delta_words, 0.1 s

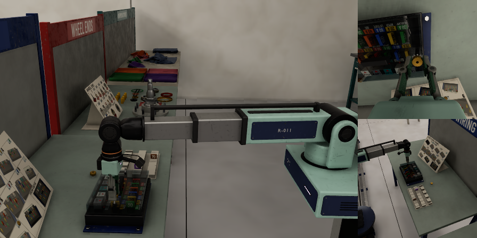R -205 609 1008, 0 100 0, -8 0 -100, 25. Base. Camera 1578, 1 32 95, 100 -2 0

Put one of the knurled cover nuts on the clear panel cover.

R down 10 close 12
